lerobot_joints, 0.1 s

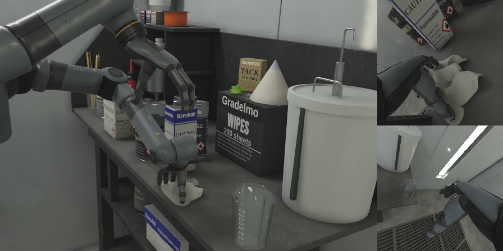R joints 96 37 -52 77 -116 96 -126, 593 36 402, 0 0 -100, 100 0 0, 96, tips 17 -13 122, 29 106 124, 6 107 125, -18 107 121. L joints 57 63 -79 91 72 -102 168, 520 388 9, -1 0 -100, 58 -81 -1, 96, tips 16 23 117, 30 -116 117, 6 -121 117, -19 -116 116. Torso joints 825. Camera 857 -715 598, -25 92 -30, 96 27 3
{"right_j1.pos": 95.6, "right_j2.pos": 37.2, "right_j3.pos": -51.6, "right_j4.pos": 77.5, "right_j5.pos": -116.5, "right_j6.pos": 95.7, "right_j7.pos": -125.7, "right_grip.pos": 100, "right_thumb_x.pos": 16.8, "right_thumb_y.pos": -12.7, "right_thumb_z.pos": 121.9, "right_index_x.pos": 29.1, "right_index_y.pos": 105.9, "right_index_z.pos": 123.5, "right_middle_x.pos": 5.6, "right_middle_y.pos": 107.0, "right_middle_z.pos": 124.6, "right_ring_x.pos": -18.0, "right_ring_y.pos": 106.8, "right_ring_z.pos": 121.1, "left_j1.pos": 56.9, "left_j2.pos": 62.8, "left_j3.pos": -79.0, "left_j4.pos": 90.9, "left_j5.pos": 72.3, "left_j6.pos": -102.1, "left_j7.pos": 167.9, "left_grip.pos": 100, "left_thumb_x.pos": 16.2, "left_thumb_y.pos": 22.6, "left_thumb_z.pos": 116.5, "left_index_x.pos": 30.2, "left_index_y.pos": -116.2, "left_index_z.pos": 116.9, "left_middle_x.pos": 5.6, "left_middle_y.pos": -121.4, "left_middle_z.pos": 117.4, "left_ring_x.pos": -18.9, "left_ring_y.pos": -116.0, "left_ring_z.pos": 116.1, "t1.pos": 825.1}

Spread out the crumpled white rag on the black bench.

{"right_j1.pos": 95.7, "right_j2.pos": 36.8, "right_j3.pos": -51.8, "right_j4.pos": 76.6, "right_j5.pos": -116.6, "right_j6.pos": 95.4, "right_j7.pos": -126.2, "right_grip.pos": 100, "right_thumb_x.pos": 16.8, "right_thumb_y.pos": -12.7, "right_thumb_z.pos": 121.9, "right_index_x.pos": 29.1, "right_index_y.pos": 105.9, "right_index_z.pos": 123.5, "right_middle_x.pos": 5.6, "right_middle_y.pos": 107.0, "right_middle_z.pos": 124.6, "right_ring_x.pos": -18.0, "right_ring_y.pos": 106.8, "right_ring_z.pos": 121.1, "left_j1.pos": 56.7, "left_j2.pos": 61.3, "left_j3.pos": -79.6, "left_j4.pos": 88.5, "left_j5.pos": 71.9, "left_j6.pos": -101.8, "left_j7.pos": 167.1, "left_grip.pos": 100, "left_thumb_x.pos": 18.2, "left_thumb_y.pos": 29.6, "left_thumb_z.pos": 112.5, "left_index_x.pos": 30.2, "left_index_y.pos": -118.2, "left_index_z.pos": 115.9, "left_middle_x.pos": 5.6, "left_middle_y.pos": -123.4, "left_middle_z.pos": 114.4, "left_ring_x.pos": -19.6, "left_ring_y.pos": -119.2, "left_ring_z.pos": 113.7, "t1.pos": 824.7}
